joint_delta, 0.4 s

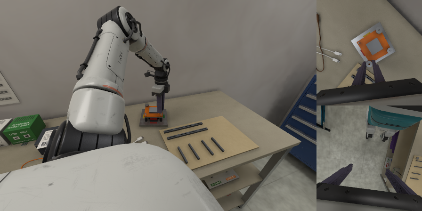R joints 125 30 -89 101 -56 102 -106, 371 -104 1206, 0 0 -100, 0 100 0, 128. L joints -27 124 -30 72 -29 55 96, 332 676 955, 0 0 -100, 69 72 0, 23. Torso joints 405. Base. Head 70 33. Camera 101 84 1394, 29 79 -54, 94 -34 0

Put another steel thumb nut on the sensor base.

R500500500500500500500500 L497495501497503497505477 B500500500 E500500
